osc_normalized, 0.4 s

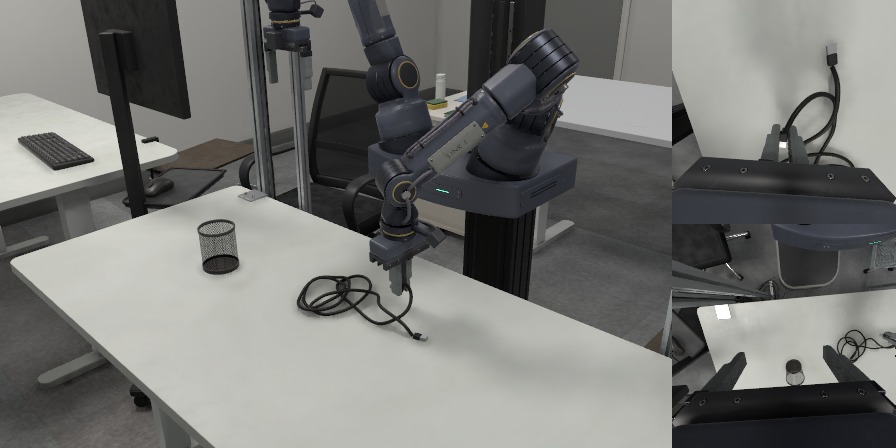R 386 -222 367, -1 0 -100, 0 100 0, 110. L 498 215 47, -10 -6 -99, 99 -9 -9, 11. Camera 1326 954 679, -61 -68 -41, -73 68 -4

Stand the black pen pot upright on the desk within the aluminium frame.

[0.043, 0.084, -0.123, 0.098, 0.087, 0.030, -1.00, 0.000, 0.000, 0.000, 0.000, 0.000, 0.000, 1.00]
